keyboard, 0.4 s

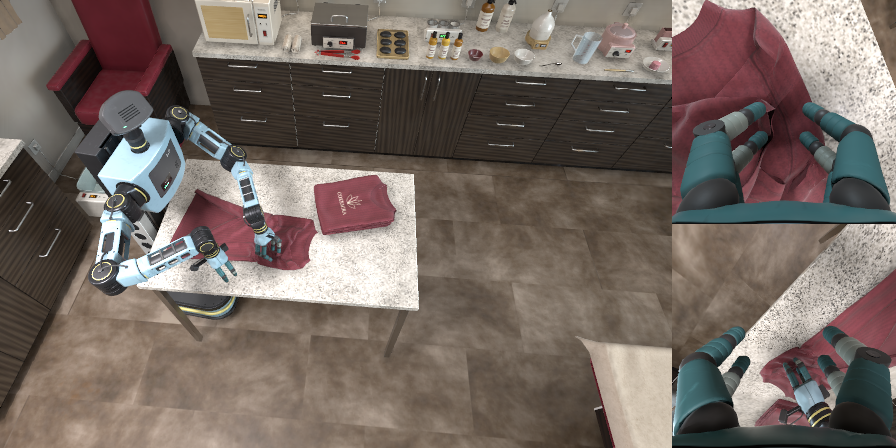R -407 1329 700, 7 100 6, -65 0 76, 81, tips 19 -48 131, 19 49 131, -19 48 132, -19 -48 131. L -263 1497 860, 22 93 -28, -58 -11 -81, 37, tips 19 27 131, 19 -27 131, -19 -27 131, -19 26 131. Base. Camera 1540, 1 83 56, 100 -1 0

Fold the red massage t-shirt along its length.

L> a9 r43 w16 q2 l2 z17 thumb 0 7 0 index 0 -7 0 middle 0 -6 0 ring 0 7 0
